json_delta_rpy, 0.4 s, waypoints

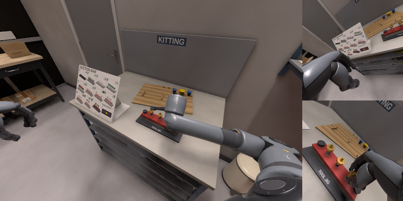R 501 -242 952, 0 1 -100, 85 -52 0, 18, tips 17 29 123, 25 63 124, 6 64 124, -13 40 62. L 450 301 1128, 0 0 -100, -96 29 0, 32, tips 17 -22 124, 26 -71 124, 6 -71 124, -13 -40 67. Base. Head -17 38. Camera 133 -24 1412, 75 -23 -62, -29 -96 0

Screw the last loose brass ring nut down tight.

{"right": {"position": {"x": 0.7, "y": -0.6, "z": 1.1}, "rotation": {"roll": -0.3, "pitch": 0.2, "yaw": 8.8}, "grip": 0.23, "thumb": {"thumb_x": 0.2, "thumb_y": -1.8, "thumb_z": 0.1}, "index": {"index_x": 0.0, "index_y": 3.2, "index_z": -0.3}, "middle": {"middle_x": 0.0, "middle_y": 2.8, "middle_z": 0.1}, "ring": {"ring_x": 0.0, "ring_y": 0.0, "ring_z": 2.0}}, "left": {"position": {"x": -0.1, "y": -0.3, "z": 0.3}, "grip": 0.33, "thumb": {"thumb_x": 0.2, "thumb_y": 0.2, "thumb_z": 0.1}, "index": {"index_x": 0.3, "index_y": 0.1, "index_z": 0.0}, "middle": {"middle_x": 0.0, "middle_y": 0.1, "middle_z": -0.1}, "ring": {"ring_x": -0.1, "ring_y": 0.0, "ring_z": -0.8}}}
